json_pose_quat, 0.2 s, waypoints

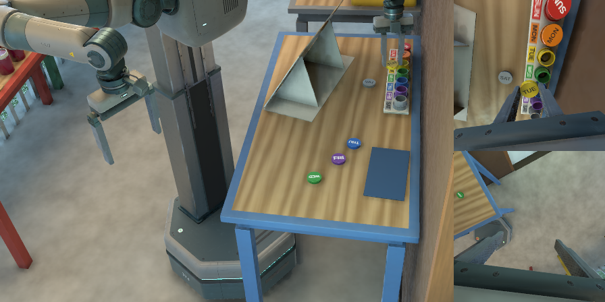R 410 -531 459, 0 0 -100, 0 -100 0, 128. L 385 543 93, 17 -17 -97, 68 74 0, 45. Base. Camera 1394 -998 1356, -59 44 -67, 67 73 -11
{"right": {"position": [0.410, -0.531, 0.459], "rotation": [0.001, -1.000, 0.000, 0.001], "gripper": 0.128}, "left": {"position": [0.385, 0.543, 0.093], "rotation": [0.112, 0.360, 0.925, -0.046], "gripper": 0.045}, "base": [0.000, 0.000, 0.000]}

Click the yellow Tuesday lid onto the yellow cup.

{"left": {"position": [0.377, 0.624, 0.076], "rotation": [0.117, 0.170, 0.978, -0.019], "gripper": 0.035}}
